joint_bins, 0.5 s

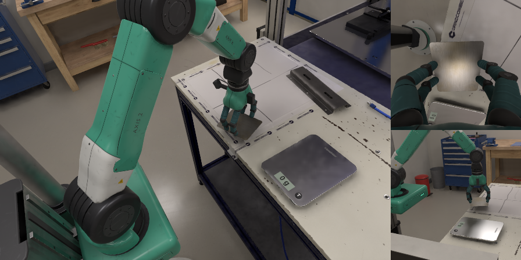R joints -19 35 106 0 39 -2, 505 154 57, 0 0 -100, 93 36 0, 76, tips 18 -42 147, 18 50 147, -18 50 147, -18 -45 147. Torso joints 830. Camera 162 -345 694, 24 64 -73, 87 -48 -13

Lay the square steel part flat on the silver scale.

161 130 122 128 131 95 124 128 128 128 128 128 128 128 128 128 128 128 128 128
